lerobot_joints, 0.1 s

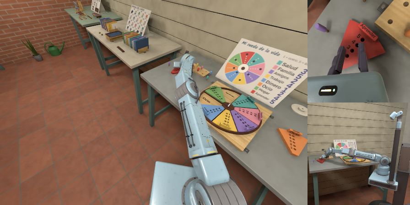R joints -20 79 -59 32 65 45 143, 917 111 895, 74 10 -67, 14 -99 0, 31. Torso joints 464. Base. Camera 17 197 1448, 64 11 -76, 16 -99 0
{"j1.pos": -19.5, "j2.pos": 78.6, "j3.pos": -58.8, "j4.pos": 32.3, "j5.pos": 64.5, "j6.pos": 44.9, "j7.pos": 142.8, "grip.pos": 44, "t1.pos": 464.1, "forward.pos": 0.0, "left.pos": 0.0, "turn_left.pos": 0.0}

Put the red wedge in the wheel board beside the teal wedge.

{"j1.pos": -19.7, "j2.pos": 79.3, "j3.pos": -57.9, "j4.pos": 33.0, "j5.pos": 65.3, "j6.pos": 43.4, "j7.pos": 142.2, "grip.pos": 16, "t1.pos": 464.1, "forward.pos": 0.0, "left.pos": 0.0, "turn_left.pos": 0.0}
